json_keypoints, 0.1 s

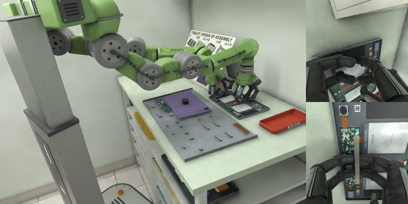R 642 -407 6, 0 0 -100, -91 41 0, 10, tips 19 -13 131, 18 13 131, -18 13 130, -18 -13 131. L 634 -307 19, 36 -30 -88, 75 -47 46, 0, tips 0 0 147, 18 -11 108, -18 -11 108, -18 11 108. Base. Camera -306 -848 540, 58 68 -45, 72 -68 -12
{"right": {"points": [641.6, -407.0, 125.8, 655.6, -413.4, 5.9, 628.4, -401.0, 5.8], "thumb": [18.8, -13.0, 130.7], "index": [18.4, 12.9, 130.6], "middle": [-18.4, 13.0, 130.3], "ring": [-18.4, -12.8, 130.7]}, "left": {"points": [591.3, -271.5, 125.3, 641.9, -312.0, 23.8, 626.9, -302.7, 14.5], "thumb": [0.4, 0.2, 146.6], "index": [18.4, -11.1, 108.5], "middle": [-18.4, -11.0, 108.2], "ring": [-18.4, 11.1, 108.1]}, "base": [0.0, 0.0, 0.000]}

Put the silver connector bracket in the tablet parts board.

{"right": {"points": [642.5, -407.2, 123.8, 656.4, -413.5, 3.8, 629.1, -401.1, 3.8], "thumb": [18.7, -12.9, 130.7], "index": [18.4, 13.2, 130.8], "middle": [-18.4, 13.4, 130.7], "ring": [-18.4, -13.0, 130.9]}, "left": {"points": [589.2, -269.7, 115.0, 638.6, -309.3, 12.6, 623.4, -299.9, 3.5], "thumb": [2.0, 0.7, 147.7], "index": [18.4, -11.5, 108.4], "middle": [-18.4, -10.8, 107.9], "ring": [-18.4, 10.7, 108.9]}, "base": [0.1, 0.2, 0.000]}
